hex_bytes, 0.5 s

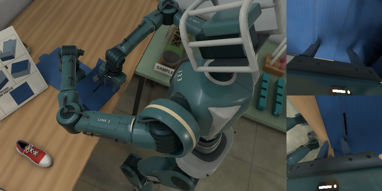R -14 985 684, -6 100 4, -82 -7 57, 37. L -181 1023 709, 0 100 0, 82 0 -57, 88. Base. Camera 1838, 11 83 55, 99 -13 0

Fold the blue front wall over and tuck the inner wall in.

7D67D47BC629829809D5880080080080080080033C800800800
